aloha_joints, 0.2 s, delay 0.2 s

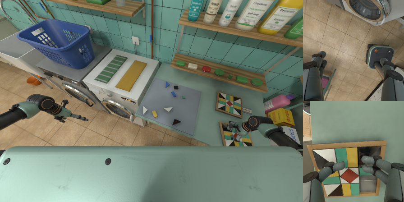R joints -27 60 83 64 -60 1, 288 -574 45, 0 0 -100, 99 -14 0, 35, tips 0 -27 129, 12 25 131, -12 26 131. L joints -29 79 103 73 -64 104, 345 511 157, 0 0 -100, 0 -100 0, 126, tips 0 75 145, 12 -74 147, -12 -74 147. Torso joints 856. Base. Camera 119 0 801, 50 0 -87, 0 -100 0
[-0.513, 1.386, 1.798, 1.271, -1.114, 1.819, 1.00, 0.000, 0.075, 0.145, 0.012, -0.074, 0.147, -0.012, -0.074, 0.147, -0.469, 1.051, 1.450, 1.112, -1.041, 0.023, 0.28, 0.000, -0.027, 0.129, 0.012, 0.025, 0.131, -0.012, 0.026, 0.131, 0.856, 0.000, 0.000, 0.000]

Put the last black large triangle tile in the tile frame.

[-0.554, 1.434, 1.807, 1.299, -1.063, 1.838, 1.00, 0.000, 0.075, 0.145, 0.012, -0.074, 0.147, -0.012, -0.074, 0.147, -0.484, 1.062, 1.457, 1.122, -1.029, 0.028, 0.28, 0.000, -0.027, 0.129, 0.012, 0.025, 0.131, -0.012, 0.025, 0.131, 0.856, -0.016, -0.007, 0.075]
